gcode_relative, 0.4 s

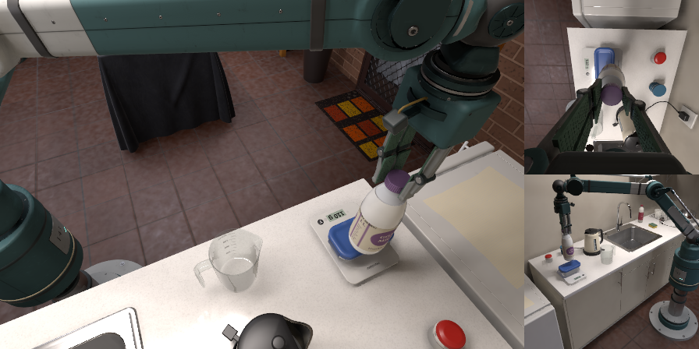R 944 -560 365, 0 0 -100, 0 -100 0, 42. Camera 566 -773 808, 27 58 -77, 91 -42 0

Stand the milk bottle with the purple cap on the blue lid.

G91 G1 X21.0 Y24.8 Z-10.0 A0.0 B0.0 C0.0 S32.7
